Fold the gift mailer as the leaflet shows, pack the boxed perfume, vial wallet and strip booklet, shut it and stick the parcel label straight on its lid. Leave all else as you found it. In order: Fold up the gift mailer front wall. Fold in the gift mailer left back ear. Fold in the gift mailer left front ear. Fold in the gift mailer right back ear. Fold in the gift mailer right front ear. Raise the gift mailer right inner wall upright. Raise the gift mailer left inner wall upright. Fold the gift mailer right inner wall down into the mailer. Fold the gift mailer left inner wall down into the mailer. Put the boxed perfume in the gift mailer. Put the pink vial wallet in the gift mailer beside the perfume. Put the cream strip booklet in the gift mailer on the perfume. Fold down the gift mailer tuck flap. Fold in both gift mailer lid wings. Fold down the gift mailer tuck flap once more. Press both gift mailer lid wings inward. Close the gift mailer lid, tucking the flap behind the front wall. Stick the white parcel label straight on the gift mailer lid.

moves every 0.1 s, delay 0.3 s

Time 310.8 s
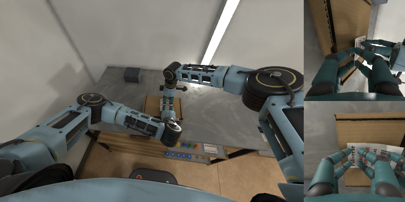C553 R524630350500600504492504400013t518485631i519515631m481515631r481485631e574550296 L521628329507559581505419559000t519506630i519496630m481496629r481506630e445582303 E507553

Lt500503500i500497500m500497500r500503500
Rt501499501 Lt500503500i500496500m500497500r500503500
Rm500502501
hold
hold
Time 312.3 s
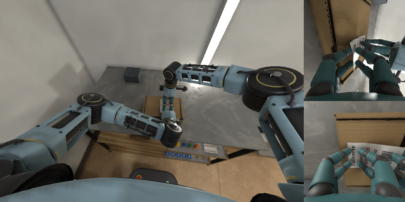C553 R524630350500600503492503400015t519485631i519516631m481516631r481485631e574549296 L521627327507559581505419559004t519510630i519490631m481491630r481510631e445582303 E507553

Rm500499500 L483476482493500501500i500503499
Ri500498500 L475472485490500501500i500504498
Rt500501499i500497500 L470471490487501502500i500505497m500501500
Ri500498500m500499500 L465474498486502502500i500504497
L463477504486503502500
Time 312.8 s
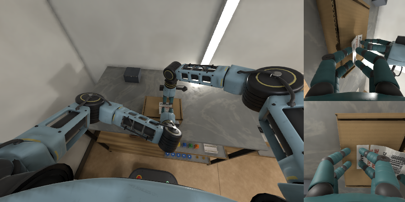C553 R524629350500600503492503400018t519484632i519518632m481517632r481485631e574550296 L518622321508562578506422562005t519510630i519489631m481491630r481510631e441581304 E507553

L461480508486504502500
L460482510487504502500
L460485513487504502500i500499501
L459487515488504502500
Ri500498500m500501500 L459489517489505503500i500498502
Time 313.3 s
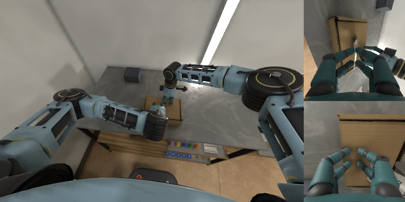C553 R524630350500600503492503400015t519485631i519516631m481515631r481485631e574550296 L505613321509576565510435575000t519510630i519494628m481492630r481510631e425575304 E507553

L459491518489505503500
L459493519489505503500
L459494519490505502500i500499501
L459495519490505502500
L460495518491505502500
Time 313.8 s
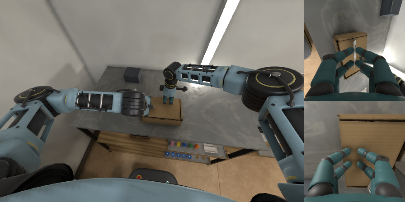C553 R524630350500600503492503400015t519485631i519516631m481515631r481485631e574550296 L489608326510585552517448583002t519510630i519492630m481492630r481510631e407568298 E507553

L470496513493503501500
hold
hold
hold
Ri500497500 Li500500499
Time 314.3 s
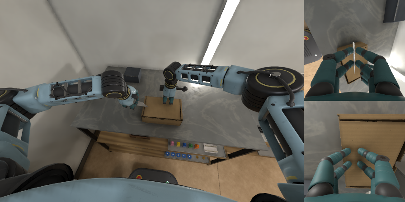C553 R524630350500600503492503400015t519485631i519516631m481515631r481485631e574550296 L475607332511591540523458588003t519510630i519491631m481492630r481510631e396563290 E507553

hold
hold
hold
L501501500
L502501501i500501500
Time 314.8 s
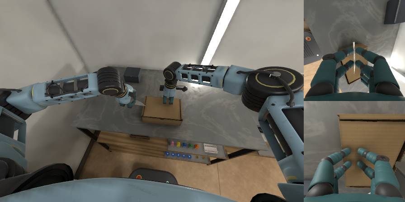C553 R524630350500600503491503400015t519485631i519516631m481515631r481485631e574550296 L474607333511591539523459588002t519510630i519491630m481492630r481510631e395563290 E507553

Rr500500501
hold
hold
hold
R501495497500501500500t500504500i500494500m500495500r500505500 Lt500497500i500497501m500502501r500495500
R504486494499501500500
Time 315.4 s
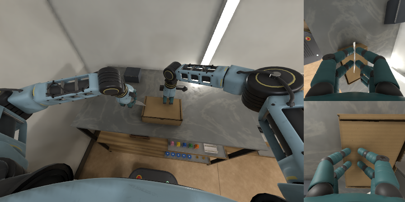C553 R524630350500600503491503400015t519485631i519516631m481515631r481485631e574550296 L474607333511591539523459588002t519510630i519492630m481492630r481510631e395564290 E507553

R509479493498502500500 Lt500496500m500502501
R514475494497501501500i500496499m500496499r500505499 L500499498500500501500t500496501i500498501m500498501r500501500
R519477496496501501500t500505498i500490496m500491496r500510496e512489496 Lt500499500i500502500m500503499r500496498
R523480499496500501500t500501500i500497499m500497499r500503499 L501499498501500501500t500494496i500513494m500514493r500485492
R526483501496500500500t500504499i500494498m500494498r500506498 L507499498505498501500t500487491i500524486m500525485r500474484
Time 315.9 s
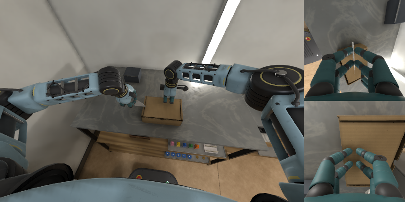C553 R526626348500600502490502401006t519488631i519510631m481511631r481490631e578547294 L474607333511591539523459588001t519507631i519490630m481492631r481507632e396563289 E507553

R528485501496500500500t500499501i500505501m500503501r500496501 L512498497509496501500t500482488i500530480m500531478r500468478
R529487500496500500500i500505501 L517497495513494501500i500527482
R530490500496500501500m500503501 L519497494515493501500m500530479r500470479
R530492500496500501500i500502501 L521497495516493501500t500484490
R529493501496500500500 L523498495516493501500
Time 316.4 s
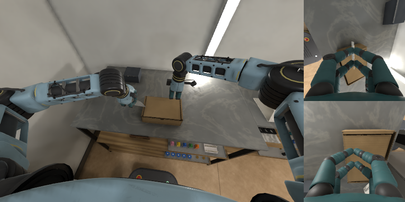C553 R534619348499600497490497401000t519491630i519507630m481508630r481493630e583544293 L476606333509589544522455587000t519504629i519493629m481494630r481504630e398564291 E507553

R522495501497500500500 L525500496516493501500
L527502496516493501500
L529504496516493500500
L531504495516493501500
L533505495516493501500
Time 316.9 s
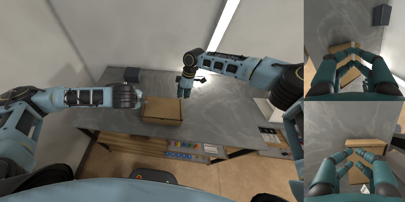C553 R545616349498600492490492401004t519490631i519510631m481510631r481490631e587544291 L485606332501577564514437576000t519504628i519493629m481494630r481504630e408568298 E507553

L535506495516494501500
L536507495515494501500
L536507495514494501500
L536508496513495500500
L536509497512495500500
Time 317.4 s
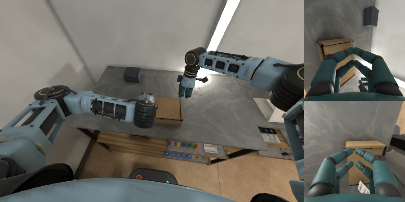C553 R545616349499600492490492401004t519490631i519510631m481510631r481490631e588544291 L496607331494564577509424564000t519504628i519493629m481494630r481504630e427574304 E507553

L536510498510496500500
L536510498509497500500t500485491i500526483m500531478r500470478
L535511499508497500500
L533510500507498500500
L524508500
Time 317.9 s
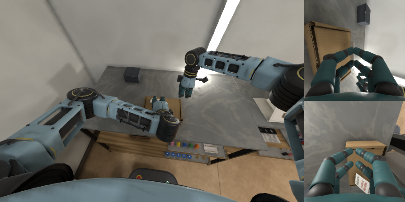C553 R545616349499600492490492401004t519490631i519510631m481510631r481490631e587544291 L510611331488551585506415552000t519504628i519493629m481494630r481504630e445578304 E507553

hold
L505501499501500500500
L501500499
hold
hold
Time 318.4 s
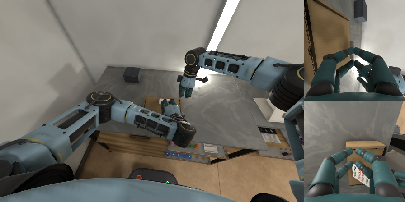C553 R545616349499600492490492401004t519490631i519510631m481510631r481490631e587544291 L520614331485544588505411545000t519504628i519493629m481494630r481504630e455580302 E507553

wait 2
R499499498 L498500499
R498499498
Lt500486492m500531477
L498499499
hold
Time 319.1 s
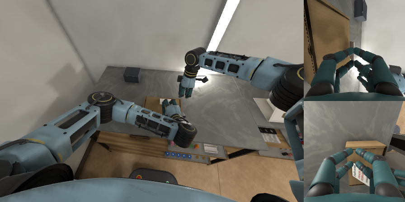C553 R545616349499600492490492401004t519490631i519510631m481510631r481490631e587544291 L520614331485544588505411545000t519504628i519493629m481494630r481504630e455580302 E507553

L499499499
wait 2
L500503500
L501505501
L501508501
L500509500
L499510497498500500500t500486493i500526484r500469477
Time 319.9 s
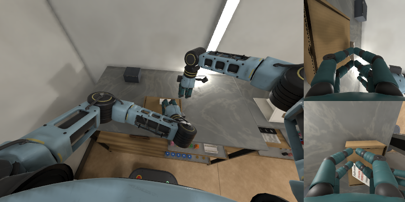C553 R545616349499600492490492401004t519490631i519510631m481510631r481490631e587544291 L520614331485544588505411545000t519504628i519493629m481494630r481504630e455580302 E507553

L498512494496500500500
L498513492493500500500
L498514491490500501500
L498514492486500501500
L498513494484500502500
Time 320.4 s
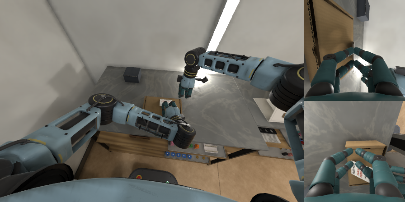C553 R545616349499600492490492401004t519490631i519510631m481510631r481490631e587544291 L520619330485547587505412548000t519504629i519494629m481494630r481504630e455582301 E507553

L499512497484500502500
L500510499485500502500
L500507500
L500503499494500500500
hold
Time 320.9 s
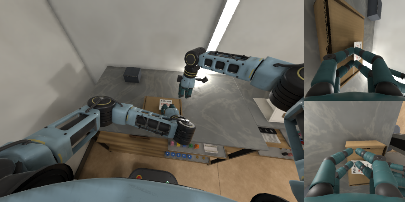C553 R545616349499600492490492401004t519490631i519510631m481510631r481490631e587544291 L520624328483562577507423564000t519504629i519494629m481494630r481504630e454584301 E507553

hold
hold
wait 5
R490503500e489500505
R479506501
R471509501
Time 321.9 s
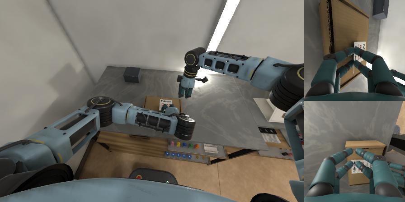C553 R545616349499600492490492401004t519490631i519510631m481510631r481490631e587544291 L520625328483566573507427568000t519504629i519494629m481494630r481504630e454584301 E507553

R467510500
R467511500
R467512499
R468513499
R470515498 Li500525484m500532476r500469476
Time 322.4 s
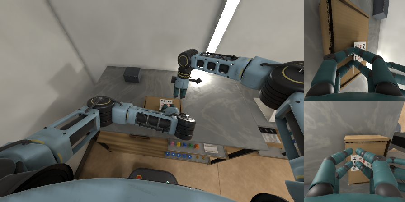C553 R534619349499600491490491401004t519490631i519510631m481510631r481490631e580545294 L520625328483566573507427568000t519504629i519494629m481494630r481504630e454584301 E507553

R474519498e476511506
R479522498
R485520498
R492515498
R497510498
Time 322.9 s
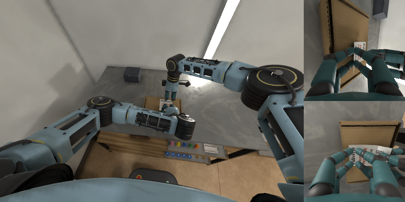C553 R525626349499600491490491401004t519490631i519510631m481510631r481490631e571550296 L520625328483566573507427568000t519504629i519494629m481494630r481504630e454584300 E507553

R499507498
R499506498
hold
Rt500499501r500499501
Ri500499500m500499500
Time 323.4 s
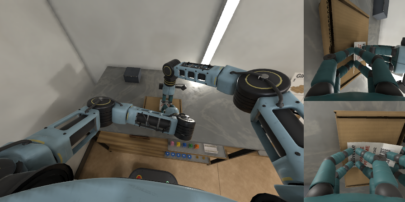C553 R523630349499600492490492401003t519491630i519510631m481510631r481491630e569552297 L520626328483566573507427568000t519504629i519494629m481494630r481504630e454584301 E507553

R500504498499500500500t500501500i500494498m500494498r500504499
Rt500502499i500492497m500493497r500506498
Ri500494497r500505498
R499504497t500501500i500497499m500497499r500503499
Ri500498499m500498499r500501499 Lt500489494i500519489m500526483r500475483
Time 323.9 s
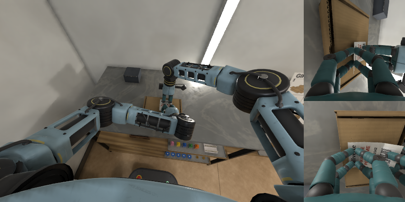C553 R523630350499600492490492401000t519492629i519506630m481507630r481493630e569552297 L520626328483566573507427568000t519504629i519494629m481494630r481504630e454584301 E507553

Rm500497499r500502499 Lt500496498i500507497m500509495r500491495
Ri500497499 Lt500501500i500499500m500499500r500501500
Lt500503500i500497500m500497500r500503500
Rr500503499 Lt500505500i500495500m500495500r500505500
Lt500514501i500486500m500486500r500516500
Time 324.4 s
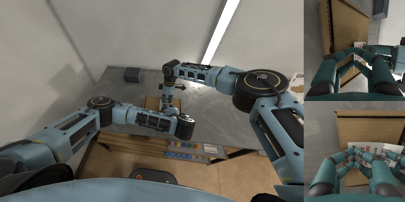C553 R523630350499600492490492401000t519493629i519506630m481507630r481493629e569552297 L520626328483566573507427568000t519505629i519493630m481493630r481505630e454584301 E507553

Lt500514501i500487501m500484500r500514501
Lt500510501i500492501m500485500
Li500497501m500489500
Ri500498499r500502500 Lm500492500
Rm500498499r500501500
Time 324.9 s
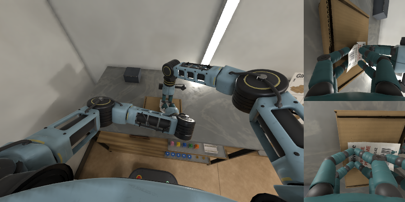C553 R523630349499600492490492401000t519493629i519506630m481507630r481494629e569552296 L520626328483566573507427568025t519521630i519479630m481478630r481520631e454584301 E507553

Rt500499501i500498499 Lm500496500
Ri500498499 Lm500497501
Ri500499499m500498499 Lm500502501
Rr500500501 Lm500503501
Lm500504501
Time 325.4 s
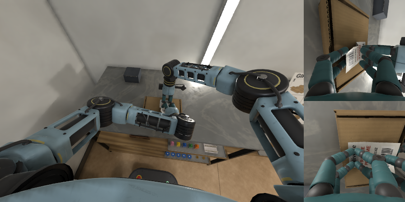C553 R523630349499600492490492401000t519493629i519507630m481507630r481494629e569552297 L520626328483566573507427568025t519521631i519479631m481474630r481521631e454584301 E507553

Lm500504500
hold
R500505498
R500505499m500498500
Rr500499500 L500499498i500499500
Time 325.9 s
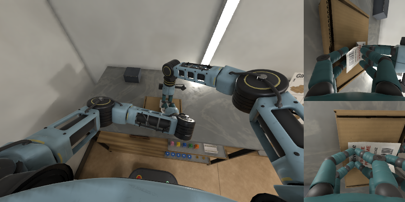C553 R523630349499600492490492401000t519493629i519507630m481508630r481494629e569552297 L520626328483566573507427568025t519521631i519479631m481478631r481521631e454584301 E507553

Rt500498501i500499500m500499500 L500499496
R500505498r500498501 L500499494
R500505498 L499499492
L499499490
Rm500498499r500499501 L499499491
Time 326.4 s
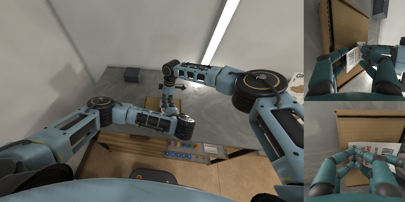C553 R523630350499600492490492401000t519494629i519508630m481508630r481495629e569552297 L520626328483566573507427568025t519521631i519480631m481478631r481521631e454584301 E507553

hold
Ri500498499
L500499499
Rm500497499
Rt500499501i500498499
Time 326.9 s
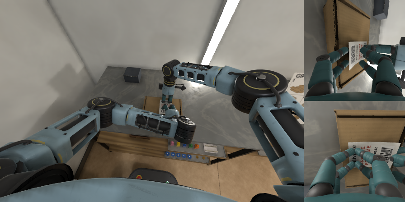C553 R523630350499600492490492401000t519494629i519508630m481508630r481495629e569553297 L520625325483566573507427568026t519521631i519479631m481478631r481521631e454585301 E507553

hold
hold
hold
hold
L499501500
hold
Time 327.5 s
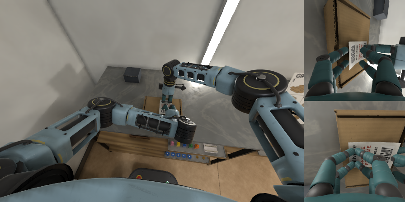C553 R523630350499600492490492401000t519494629i519508630m481508630r481495629e569553297 L520625325483566573507427568026t519521631i519479631m481478631r481521631e454585301 E507553

hold
L500500500
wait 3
L499499497
L498498494
L497497491
L497496490
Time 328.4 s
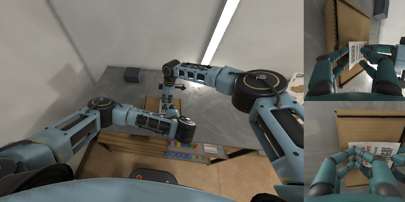C553 R523630350499600492490492401000t519494629i519508630m481508630r481495629e569553297 L520625325483566573507427568026t519521631i519479631m481478631r481521631e454585301 E507553

L497494489
R500504498 L497491488e501493504
R500500497500500500500 L496487488498501499500e499485508
R500495496 L493483489496502499500e495480512
R499490495502500500500 L489480490494503497500
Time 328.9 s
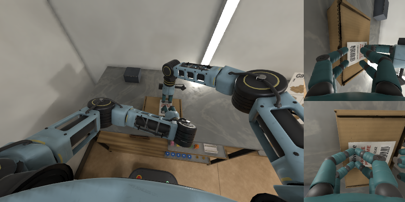C553 R523630350499600492490492401000t519494629i519508630m481508630r481495629e569553297 L519624322484566573507427568026t519521631i519478631m481478631r481521631e454585301 E507553

R499486495503500500500t500499501i500499500m500499499 L485479492493503497500e481480512
R498487495t500497501i500503501m500503501r500497501 L487483494
R499492496
Rm500502501
L499498499499500500500
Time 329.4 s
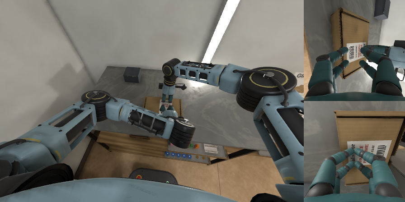C553 R522627348499600495490494401000t519492630i519508630m481508630r481493630e572550296 L515617318488571569507431572026t519521631i519478631m481479631r481521631e450578304 E507553

hold
hold
R502498494502500499500t500493500i500507500m500507500r500493500 L486494502495504497500t500507501i500494500m500494500r500507500e476486507
R504498490504500499500t500491500i500510500m500510500r500490500 L472488505491508494500t500517501i500483500m500483500r500517500
R506498486506500499500 L460483508488511492500t500516500m500484500e430476505
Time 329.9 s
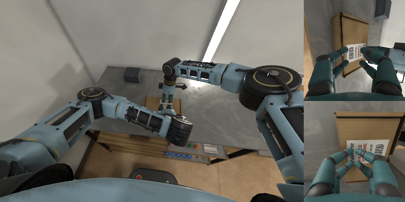C553 R522626348499600495490495401004t519490631i519510631m481510631r481491631e572549296 L514616317489572568507432573026t519521631i519478631m481479631r481521631e449577305 E507553

R507500485506500499500 L455481508487511492500
R506502485505500500500 L455481510488510494500i500495500
R504506487504500500500 L455483511489509496500t500501500
R503508491e504498499 L455485514490507498500
R501510495 L455488515491507499500r500501500
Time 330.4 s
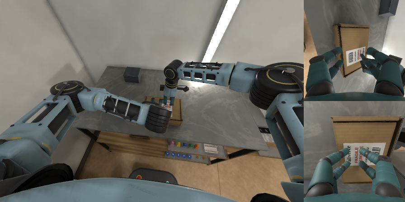C553 R525626344500600502490502401022t519481631i519520631m481519631r481481631e579546294 L502610320503581558511442581059t519538631i519463631m481463631r481537631e426569306 E507553

R501511498 L455490516491506500500
R501511499 L455491517492506501500e453490471
R501508499 L455491518492505502500
L455491519492505502500
L455492520492505502500
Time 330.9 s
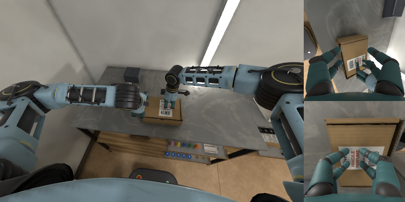C553 R525630342500600503490503401023t519481631i519520631m481520631r481481631e580546294 L483606326510588546519453586059t519538631i519462631m481462631r481538631e404563296 E507553

R501503499t499500501i500500501 L457493519493505502500
R501497500m500499500r500501500 L469495513
R498492500t500503500i500495499m500494499r500506499 L482497507
R488491501t500504499i500493498m500493498r500507498
R479492502t500499500i500501500m500501500r500499500 L498498500
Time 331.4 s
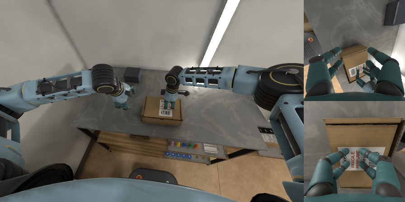C553 R525630343500600504490504401023t519481631i519520631m481519631r481481631e580546294 L468604333511592537525462589059t519538631i519462631m481462631r481538631e391559286 E507553

R479499501i500503501m500504501r500496501
R485505500
R493509499
R499510499
R501507499
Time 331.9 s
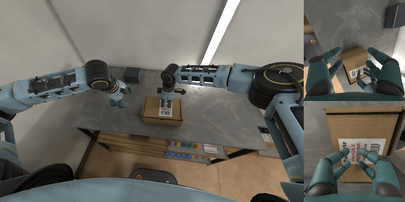C553 R520628343500600503490503401022t518481631i519519631m481518631r481482631e575547295 L466603333510593536526462589059t519538631i519462631m481462631r481538631e390559284 E507553

hold
hold
R501504499
R501498499
R501492499i500501500
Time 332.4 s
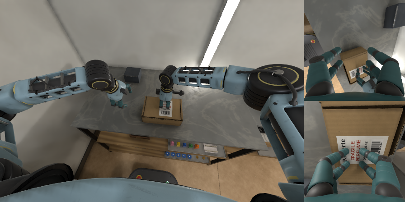C553 R519630344500600504490504401022t518481631i519519631m481519631r481481631e574548296 L466603334510593536526462589059t519538631i519462631m481462631r481538631e390559285 E507553

R501491499
hold
R500495498 L501499498500500500500
hold
hold
R501499499
